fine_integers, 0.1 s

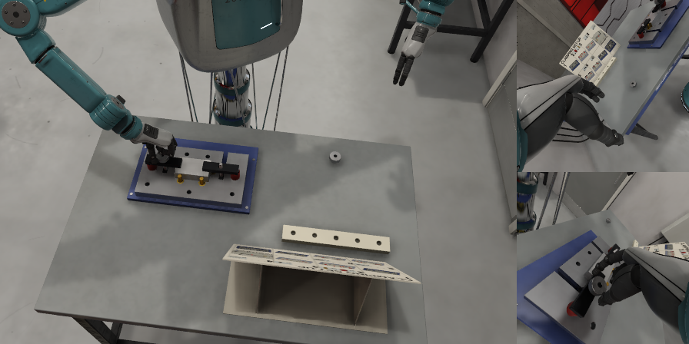R 263 -334 110, 0 0 -100, 48 88 0, 14, tips -5 26 125, 34 67 126, 7 45 70. L 374 369 259, 1 1 -100, -63 77 0, 83, tips 15 2 125, 21 -95 126, 4 -96 125. Base. Camera 1033 -456 1180, -47 27 -84, 44 90 4
26255,-33447,10998,-7700,-30440,-6,1429,-488,2633,12461,3379,6670,12577,656,4452,7049,37414,36937,25895,-10536,29468,78,8272,1471,208,12452,2132,-9549,12563,397,-9580,12524,0,0,0

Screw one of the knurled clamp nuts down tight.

26274,-33427,11030,-7703,-30444,-6,0,18,3623,12468,3024,5728,12417,654,4453,7019,37385,36960,25906,-10535,29468,78,8235,1478,206,12456,2129,-9554,12564,399,-9563,12524,0,-1,3
